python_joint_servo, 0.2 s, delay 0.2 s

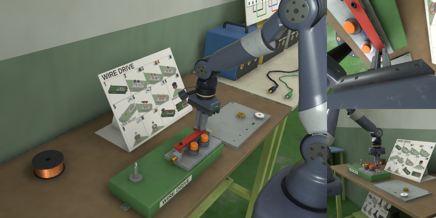R joints 0 29 99 0 52 -80, 461 0 114, 1 0 -100, 98 -17 1, 8. Torso joints 530. Base. Camera -40 824 719, 55 -67 -49, -76 -65 4
arm.servo_j([0.002, 0.510, 1.721, 0.004, 0.904, -1.401])
arm.gripper.move(0.008)
torso.move(0.530)
base.move(0.000, 0.000, 0.000)

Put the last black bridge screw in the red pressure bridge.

arm.servo_j([0.002, 0.524, 1.726, 0.002, 0.885, -1.399])
arm.gripper.move(0.000)
